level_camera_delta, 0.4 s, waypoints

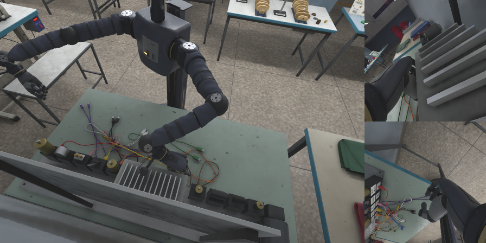R -680 708 622, 84 34 -42, -31 94 15, 10, tips 18 29 107, 18 65 108, 6 43 74, -10 41 66, -22 40 59. L 35 765 241, 21 97 -15, -94 24 24, 0, tips 16 -36 105, 18 -58 108, 7 -45 63, -10 -42 57, -22 -41 51. Base. Camera 862, 4 82 57, 100 -5 0

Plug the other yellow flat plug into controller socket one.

R499501499500500500501t500500499i500501500m500500500r500500500l500500500 L499500504499500499499t504483491i504518489m500500500r501501500l501501500 B500500500
